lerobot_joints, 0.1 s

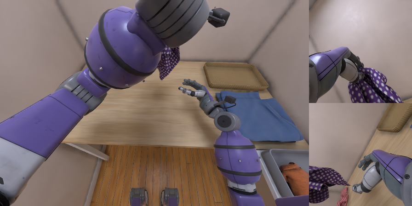R joints 15 11 4 118 54 -36 65, 509 -133 957, 49 87 3, 84 -46 -29, 55, tips 15 12 124, 24 82 125, 6 82 125, -10 40 66. L joints 88 5 -52 120 -18 -104 47, 546 -24 1230, 77 4 -64, -64 -4 -77, 0, tips 14 -40 123, 24 -52 124, 6 -51 124, -10 -43 56. Torso joints 443. Base. Head 0 54. Camera 154 0 1316, 58 0 -81, 0 -100 0
{"right_j1.pos": 15.5, "right_j2.pos": 11.4, "right_j3.pos": 4.0, "right_j4.pos": 117.9, "right_j5.pos": 54.2, "right_j6.pos": -36.0, "right_j7.pos": 64.9, "right_grip.pos": 57, "right_thumb_x.pos": 15.1, "right_thumb_y.pos": 12.3, "right_thumb_z.pos": 124.3, "right_index_x.pos": 23.7, "right_index_y.pos": 82.1, "right_index_z.pos": 125.5, "right_middle_x.pos": 6.4, "right_middle_y.pos": 81.8, "right_middle_z.pos": 124.9, "right_ring_x.pos": -10.0, "right_ring_y.pos": 40.3, "right_ring_z.pos": 66.1, "left_j1.pos": 88.5, "left_j2.pos": 4.8, "left_j3.pos": -52.2, "left_j4.pos": 120.4, "left_j5.pos": -17.9, "left_j6.pos": -104.1, "left_j7.pos": 47.4, "left_grip.pos": 0, "left_thumb_x.pos": 14.3, "left_thumb_y.pos": -40.0, "left_thumb_z.pos": 122.9, "left_index_x.pos": 23.7, "left_index_y.pos": -52.2, "left_index_z.pos": 123.7, "left_middle_x.pos": 5.5, "left_middle_y.pos": -51.4, "left_middle_z.pos": 123.8, "left_ring_x.pos": -10.0, "left_ring_y.pos": -42.8, "left_ring_z.pos": 55.7, "t1.pos": 442.8, "forward.pos": 0.0, "left.pos": 0.0, "turn_left.pos": 0.0, "pan.pos": 0.1, "tilt.pos": 54.5}

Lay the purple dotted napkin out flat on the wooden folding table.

{"right_j1.pos": 15.6, "right_j2.pos": 10.6, "right_j3.pos": 2.7, "right_j4.pos": 117.8, "right_j5.pos": 51.4, "right_j6.pos": -35.1, "right_j7.pos": 71.2, "right_grip.pos": 57, "right_thumb_x.pos": 15.2, "right_thumb_y.pos": 12.4, "right_thumb_z.pos": 124.3, "right_index_x.pos": 23.8, "right_index_y.pos": 82.2, "right_index_z.pos": 125.5, "right_middle_x.pos": 6.4, "right_middle_y.pos": 82.0, "right_middle_z.pos": 125.0, "right_ring_x.pos": -10.0, "right_ring_y.pos": 40.3, "right_ring_z.pos": 66.4, "left_j1.pos": 89.1, "left_j2.pos": 3.9, "left_j3.pos": -53.0, "left_j4.pos": 119.2, "left_j5.pos": -19.2, "left_j6.pos": -105.3, "left_j7.pos": 47.5, "left_grip.pos": 1, "left_thumb_x.pos": 16.1, "left_thumb_y.pos": -49.9, "left_thumb_z.pos": 119.4, "left_index_x.pos": 22.7, "left_index_y.pos": -48.5, "left_index_z.pos": 122.3, "left_middle_x.pos": 5.4, "left_middle_y.pos": -47.3, "left_middle_z.pos": 121.8, "left_ring_x.pos": -10.0, "left_ring_y.pos": -42.2, "left_ring_z.pos": 56.2, "t1.pos": 442.8, "forward.pos": 0.0, "left.pos": 0.0, "turn_left.pos": 0.0, "pan.pos": 0.0, "tilt.pos": 54.5}
